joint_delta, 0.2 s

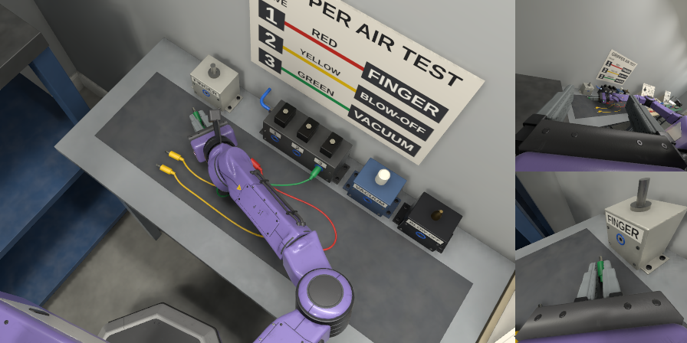R joints 81 26 79 85 42 15 36, 637 63 18, 56 71 -44, 79 -62 0, 13. L joints 170 6 -77 114 145 -160 138, 322 458 367, 72 -69 -7, -64 -71 30, 94. Torso joints 722. Camera 206 -293 1010, 34 16 -93, 42 -91 0

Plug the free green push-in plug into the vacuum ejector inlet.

R503516510521488518504487 L500499500500500500500500
